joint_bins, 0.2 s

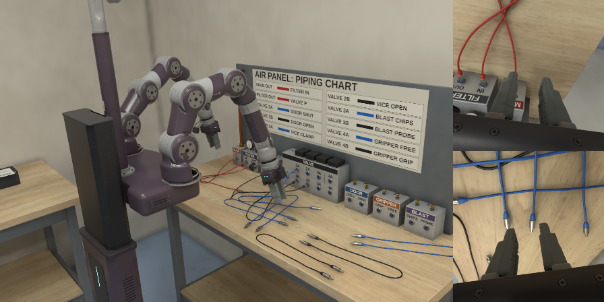R joints 6 18 52 88 -48 20 112, 426 -280 87, 11 -26 -96, 95 31 2, 32. L joints 11 47 4 92 8 23 -19, 561 277 136, 25 -1 -97, 1 100 0, 32. Torso joints 797. Base. Camera -624 -1283 802, 59 73 -34, 76 -64 -6

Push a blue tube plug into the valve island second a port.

136 124 145 123 120 128 151 86 128 128 128 127 128 128 128 86 128 128 128 128
